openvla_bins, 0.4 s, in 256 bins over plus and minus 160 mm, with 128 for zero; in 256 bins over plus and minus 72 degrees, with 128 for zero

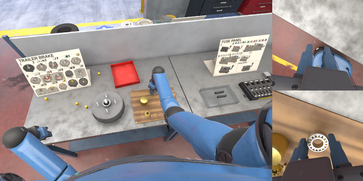R 136 6 985, -1 54 84, 77 -53 35, 43. L -478 243 690, -14 31 94, 87 -41 27, 22. Base. Camera 879, 0 -54 -84

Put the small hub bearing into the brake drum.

60 129 78 128 128 128 75 128 128 128 128 128 128 60 128 128 128
